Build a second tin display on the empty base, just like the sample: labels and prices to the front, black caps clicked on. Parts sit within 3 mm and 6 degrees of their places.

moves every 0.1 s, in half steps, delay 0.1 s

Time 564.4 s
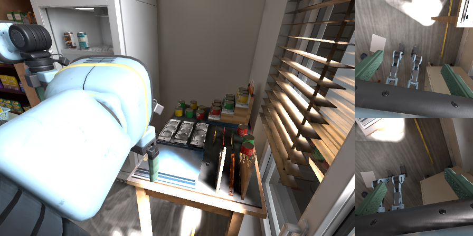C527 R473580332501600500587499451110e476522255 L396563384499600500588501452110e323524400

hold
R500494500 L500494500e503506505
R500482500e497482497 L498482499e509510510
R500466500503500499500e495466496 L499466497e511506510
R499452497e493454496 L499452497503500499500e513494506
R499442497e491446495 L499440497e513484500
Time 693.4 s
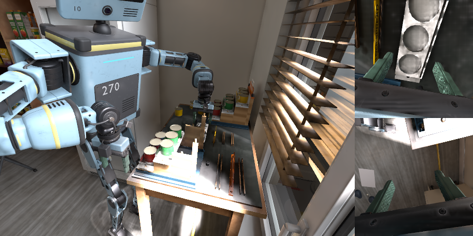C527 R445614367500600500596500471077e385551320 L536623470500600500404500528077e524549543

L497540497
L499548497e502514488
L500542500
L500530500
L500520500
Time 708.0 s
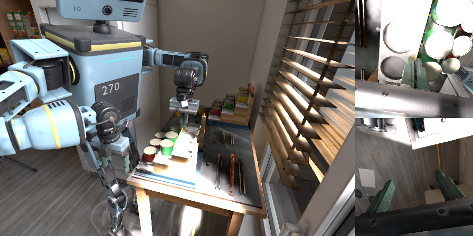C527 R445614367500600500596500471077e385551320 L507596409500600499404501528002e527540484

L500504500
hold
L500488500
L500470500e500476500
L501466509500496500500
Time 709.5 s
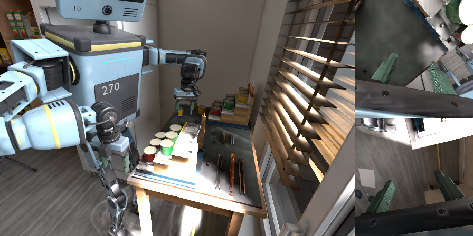C527 R445614367500600500596500471077e385551320 L508600456489599501408490462062e528542534

L495530621511442510500e449504622
L493530622513442511500
L491530621513444511500
L487532622514444509500
L485530621514444509500
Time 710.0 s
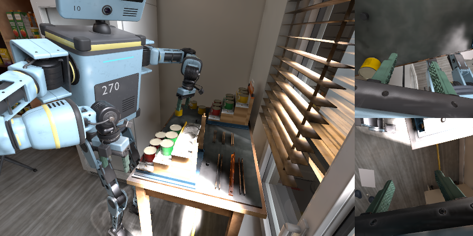C527 R445614367500600500596500471077e385550320 L506608489478598502442489419062e510542566

L485528620516446510500
L485526615516450508500
L486524599515458507500
L487518576511470506500
L493510546508484503500
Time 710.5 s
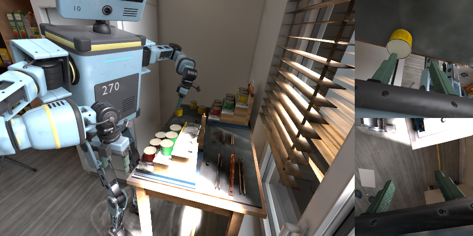C527 R445614367500600500596500471077e385550320 L502615518470595503485498401062e488537584

L498504518504494501500
hold
hold
hold
L502520501
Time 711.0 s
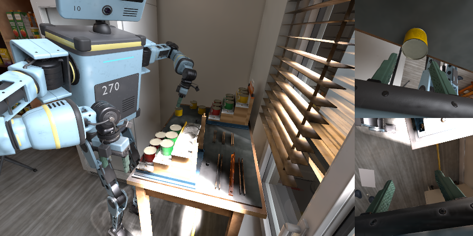C527 R445614367500600500596500471077e385550320 L501616522469595503489500401062e487536585

L502540501
L502548501
L500544500
L500532500
L500518500
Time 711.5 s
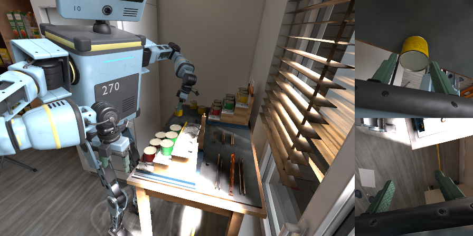C527 R445614367500600500596500471077e385550320 L501626522469595503489500401062e491538582

L500508500
hold
hold
L500500500500500500460
L500500500500500500460
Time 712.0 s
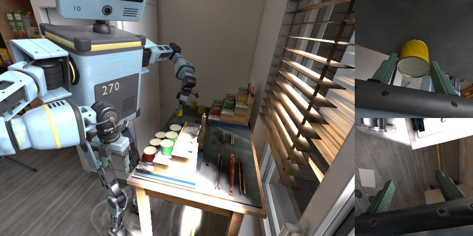C527 R445614367500600500596500471077e385550320 L502628522469595503489500401055e491539582

L500500500500500500460
L500500500500500500490
L500498500500500500490
L500488500500500500490
L500474500
L500460500
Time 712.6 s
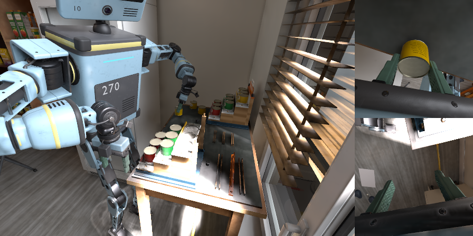C527 R445614367500600500596500471077e385550320 L501625522469595503489500401053e490538583

L500452500
L498468499
L500490500e494504504
hold
hold
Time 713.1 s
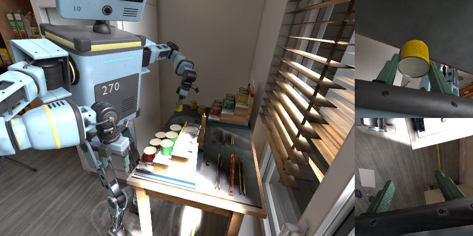C527 R445614367500600500596500471077e385551320 L501619522469595503489500401053e488537584

L500498500
L501496496
L505480479500496500500
L511462453499494502500
L513444429499490502500
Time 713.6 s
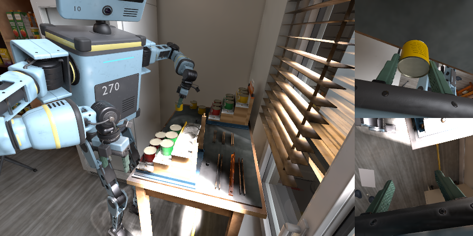C527 R445614367500600500596500471077e385551320 L503615518469595502492500400053e491538583

L515434410499486502500
L515432399502484501500
L514436395501482503500
L512440390499482502500
L510446387499480502500e575494415
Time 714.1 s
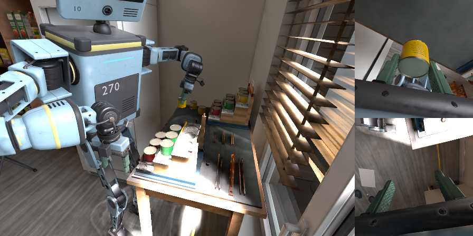C527 R445614367500600500596500471077e385551320 L507598491468595499507501400053e510540567

L511452386501480503500e572488410
L513456384501478504500e564488403
L512462384501476504500
L514462382499476502500
L515468380501476503500
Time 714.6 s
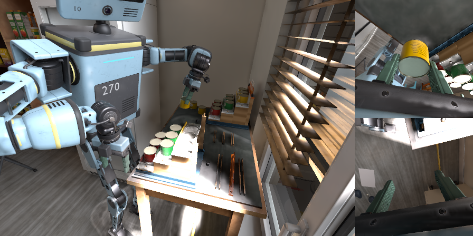C527 R445614367500600500596500471077e385551320 L510586460466594493527503404053e527537540

L515472379503476503500
L516480377503476503500
L517490379501476504500e513488393
L516500383501478504500
L515506391501480503500
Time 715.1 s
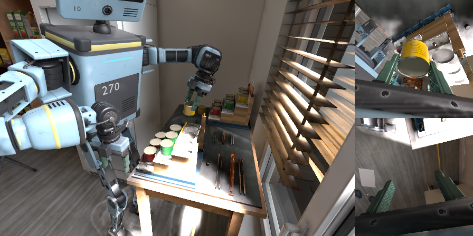C527 R445614367500600500596500471077e385550320 L514582427465593489547507412053e532535510

L512512413499484502500
L510512440499488502500
L506508470
hold
hold
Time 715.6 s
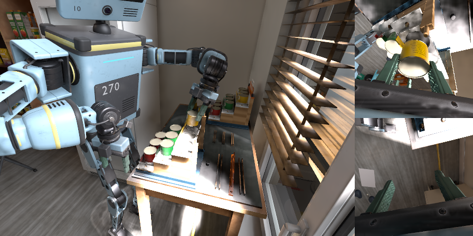C527 R445614367500600500596500471077e385551320 L516584413464592486555509417053e531536497

hold
L501514503499500497500
L503528503
L503528503
L502516501
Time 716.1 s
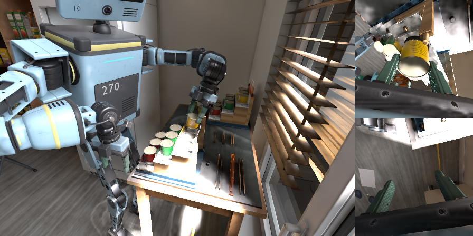C527 R445614367500600500596500471077e385551320 L517588413465593485555507417053e531539498

L502510501499500497500
L502508501499500496500
L500508500499500491500
L498508499497500489500
L496510501497500489500
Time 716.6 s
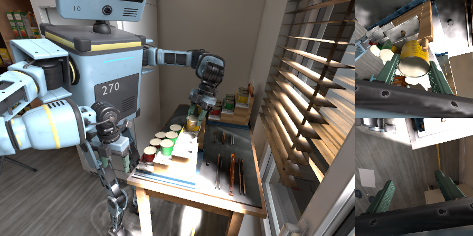C527 R445614367500600500596500471077e385551320 L517591413471594484555503417053e531539499

L496508501497500491500
L496504501
hold
L500502500
hold
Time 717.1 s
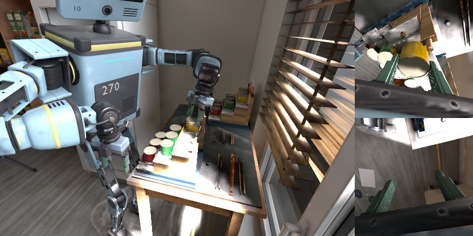C527 R445614367500600500596500471077e385550320 L516592413475595483555500417053e531539499

L500502500498500499510
L500502500498500499508
hold
hold
L500494500
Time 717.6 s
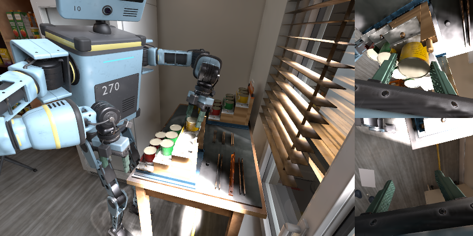C527 R445614367500600500596500471077e385551320 L516592413475595482555499417061e531539500

L500468500e501478498
L501442503e500464500
L502450520503498499500
L505476542
L511494575503498497500
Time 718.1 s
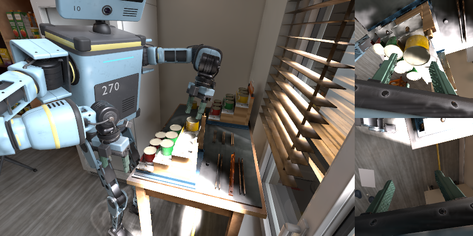C527 R445614367500600500596500471077e385550320 L516583418476596483556500417061e531533504

L517498607504498493500
L519504627507498492500
L521510632506496494500e483496619
L525518633509496492500
L528522632510496491500
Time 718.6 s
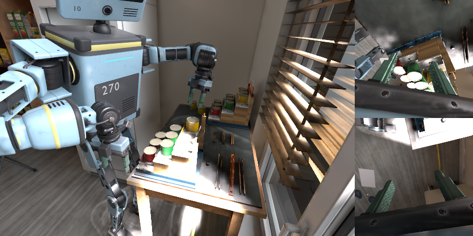C527 R445614367500600500596500471077e385551320 L522585450483598487559500419061e528533534

L530530630510496491500
L533534629509498492500
L533536629509496492500
L535538628507494492500
L535544623507494492500
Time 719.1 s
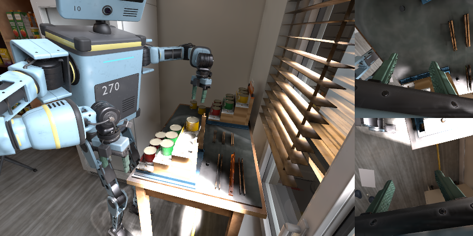C527 R445614367500600500596500471077e385551320 L530594485491599493562500422061e514537562

L535550621507494492500
L538556618506492494500
L539558616506492494500
L537560611506492494500
L533562604504492493500
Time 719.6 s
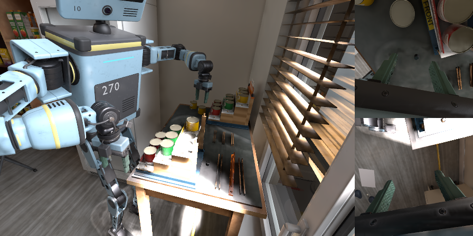C527 R445614367500600500596500471077e385551320 L540608517497600498567500426061e497538578

L525552582504494495500
L519536557
L509518528
L503506509501498498500
hold
